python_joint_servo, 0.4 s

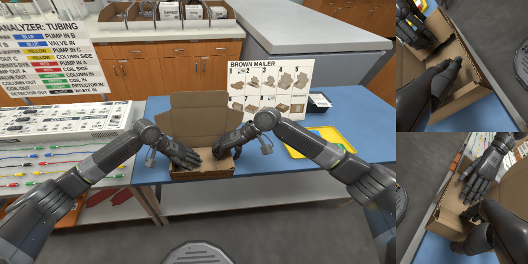R joints 51 44 -57 97 85 -70 -44, 440 -145 852, 0 -4 -100, 10 99 -4, 55, tips 16 21 127, 21 87 129, 4 94 126, -12 97 122, -28 97 106. L joints 47 28 -57 93 66 -76 -37, 436 73 808, 2 18 -98, -6 98 18, 30, tips 55 -104 74, 26 -144 97, 4 -154 101, -18 -145 97, -39 -121 88. Torso joints 307. Base. Head -3 46. Camera 85 -4 1397, 67 -3 -74, -5 -100 0
right.servo_j([0.888, 0.760, -0.990, 1.691, 1.491, -1.214, -0.773])
right.gripper.move(0.055)
right.move_thumb(0.016, 0.021, 0.127)
right.move_index(0.021, 0.087, 0.129)
right.move_middle(0.004, 0.094, 0.126)
right.move_ring(-0.012, 0.097, 0.122)
right.move_little(-0.028, 0.097, 0.106)
left.servo_j([0.822, 0.495, -0.990, 1.631, 1.159, -1.323, -0.650])
left.gripper.move(0.030)
left.move_thumb(0.055, -0.104, 0.074)
left.move_index(0.026, -0.144, 0.097)
left.move_middle(0.004, -0.154, 0.101)
left.move_ring(-0.018, -0.145, 0.097)
left.move_little(-0.039, -0.121, 0.088)
torso.move(0.307)
base.move(0.000, 0.000, 0.000)
head.move(-0.050, 0.801)

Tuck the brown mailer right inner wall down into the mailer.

right.servo_j([0.905, 0.729, -1.007, 1.638, 1.498, -1.251, -0.851])
right.gripper.move(0.075)
right.move_thumb(0.015, 0.004, 0.126)
right.move_index(0.021, 0.094, 0.126)
right.move_middle(0.004, 0.097, 0.126)
right.move_ring(-0.012, 0.093, 0.122)
right.move_little(-0.028, 0.096, 0.107)
left.servo_j([0.837, 0.475, -1.023, 1.607, 1.130, -1.361, -0.634])
left.gripper.move(0.015)
left.move_thumb(0.055, -0.104, 0.075)
left.move_index(0.026, -0.144, 0.096)
left.move_middle(0.007, -0.137, 0.115)
left.move_little(-0.040, -0.123, 0.085)
head.move(-0.052, 0.800)
